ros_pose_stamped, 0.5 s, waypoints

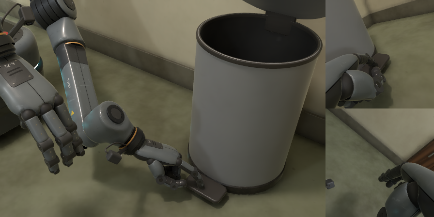R 602 -70 278, 0 0 -100, 100 0 0, 96, tips 17 -13 122, 29 106 123, 6 107 125, -18 107 121. L 690 141 17, 30 -10 -95, -64 -76 -12, 0, tips 36 -77 94, 30 -118 115, 6 -40 64, -13 -38 59. Camera 989 -276 630, -49 64 -59, 79 62 1
right_pose: {position: {x: 0.6017, y: -0.0703, z: 0.2777}, orientation: {x: 0.707, y: 0.708, z: 0.001, w: 0.001}}
right_gripper: {position: 0.0960}
right_thumb: {thumb_x: 0.0168, thumb_y: -0.0126, thumb_z: 0.1220}
right_index: {index_x: 0.0291, index_y: 0.1059, index_z: 0.1235}
right_middle: {middle_x: 0.0056, middle_y: 0.1069, middle_z: 0.1246}
right_ring: {ring_x: -0.0180, ring_y: 0.1068, ring_z: 0.1211}
left_pose: {position: {x: 0.6903, y: 0.1405, z: 0.0173}, orientation: {x: -0.924, y: 0.349, z: -0.158, w: 0.006}}
left_gripper: {position: 0.0000}
left_thumb: {thumb_x: 0.0355, thumb_y: -0.0773, thumb_z: 0.0942}
left_index: {index_x: 0.0304, index_y: -0.1178, index_z: 0.1148}
left_middle: {middle_x: 0.0056, middle_y: -0.0402, middle_z: 0.0644}
left_ring: {ring_x: -0.0131, ring_y: -0.0380, ring_z: 0.0590}

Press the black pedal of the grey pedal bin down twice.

right_pose: {position: {x: 0.6021, y: -0.0705, z: 0.2766}, orientation: {x: 0.707, y: 0.707, z: 0.000, w: 0.000}}
left_pose: {position: {x: 0.6868, y: 0.1456, z: 0.0040}, orientation: {x: -0.927, y: 0.345, z: -0.144, w: -0.013}}
left_thumb: {thumb_x: 0.0358, thumb_y: -0.0773, thumb_z: 0.0955}
left_index: {index_x: 0.0293, index_y: -0.1077, index_z: 0.1209}
left_middle: {middle_x: 0.0056, middle_y: -0.0401, middle_z: 0.0650}
left_ring: {ring_x: -0.0130, ring_y: -0.0374, ring_z: 0.0598}
